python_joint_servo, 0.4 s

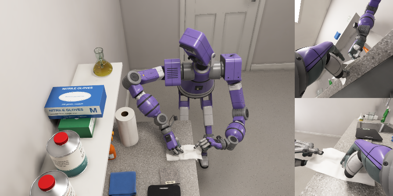R joints -26 127 31 116 16 -16 134, 552 -153 12, 11 54 -83, 99 -2 12, 0, tips 21 44 80, 17 47 124, 6 44 74, -10 41 67. L joints 53 16 -28 87 -51 43 79, 545 -62 17, 40 -86 -33, -2 35 -94, 24, tips 15 -20 124, 15 -74 125, 6 -43 74, -10 -40 66. Torso joints 377. Camera 1507 -228 1342, -73 -7 -68, -3 100 -7
right.servo_j([-0.457, 2.214, 0.544, 2.025, 0.273, -0.272, 2.342])
right.gripper.move(0.000)
right.move_thumb(0.021, 0.044, 0.080)
right.move_index(0.017, 0.047, 0.124)
right.move_middle(0.006, 0.044, 0.074)
right.move_ring(-0.010, 0.041, 0.067)
left.servo_j([0.920, 0.273, -0.483, 1.526, -0.897, 0.746, 1.384])
left.gripper.move(0.024)
left.move_thumb(0.015, -0.020, 0.124)
left.move_index(0.015, -0.074, 0.125)
left.move_middle(0.006, -0.043, 0.074)
left.move_ring(-0.010, -0.040, 0.066)
torso.move(0.377)

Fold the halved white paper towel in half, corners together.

right.servo_j([-0.460, 2.216, 0.544, 2.024, 0.273, -0.272, 2.342])
right.move_index(0.017, 0.048, 0.125)
right.move_middle(0.006, 0.043, 0.074)
right.move_ring(-0.010, 0.040, 0.067)
left.servo_j([0.969, 0.258, -0.478, 1.456, -0.886, 0.773, 1.376])
left.move_thumb(0.015, -0.019, 0.124)
left.move_ring(-0.009, -0.040, 0.066)
